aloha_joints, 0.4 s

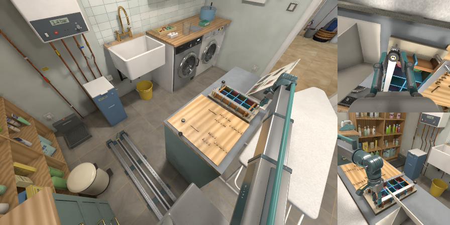R joints -13 93 206 206 1 -85 -89, 933 201 945, 14 5 -99, -97 -19 -15, 30. Torso joints 630. Base. Camera 6 225 1613, 42 45 -79, 73 -68 0
[-0.218, 1.628, 0.206, 0.206, 0.020, -1.476, -1.553, 0.31, 0.630, 0.000, 0.000, 0.000]

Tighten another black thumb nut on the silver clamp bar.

[-0.217, 1.628, 0.206, 0.206, 0.026, -1.474, -0.531, 0.01, 0.630, 0.000, 0.000, 0.000]
